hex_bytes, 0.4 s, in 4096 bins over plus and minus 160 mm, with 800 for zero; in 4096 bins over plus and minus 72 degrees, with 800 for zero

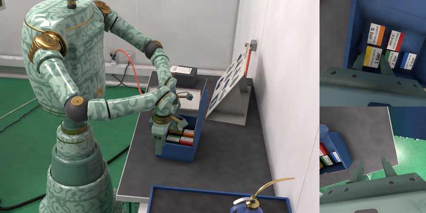R 29 909 1239, -1 100 1, -25 0 -97, 50. L 106 1013 1541, 24 97 -7, -24 -1 -97, 41. Base. Camera 1912, 1 51 86, 100 -3 0

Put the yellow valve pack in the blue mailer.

8008008008008008008C67C67F48AD8037FB80686D800800800
